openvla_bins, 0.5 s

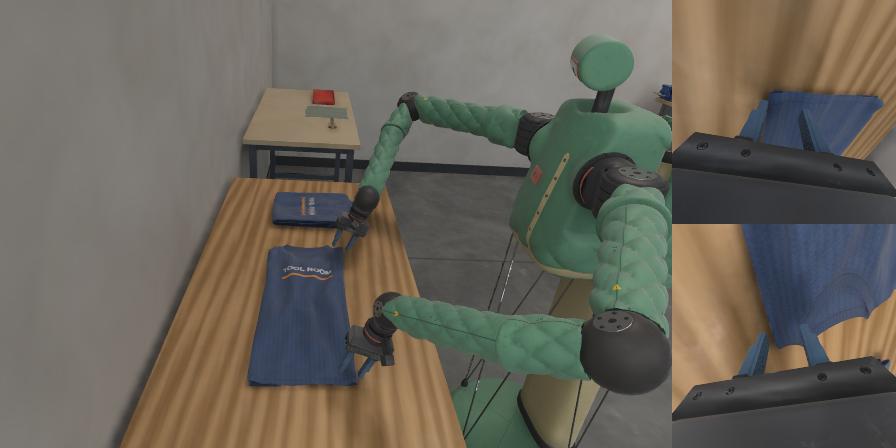R 19 79 1697, -43 80 41, -90 -36 -24, 44. L 40 369 1162, -43 80 42, -90 -37 -23, 44. Base. Camera 910, 6 -88 -47

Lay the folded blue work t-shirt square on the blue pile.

143 103 109 129 133 120 102 144 104 119 128 131 121 102 128 128 128
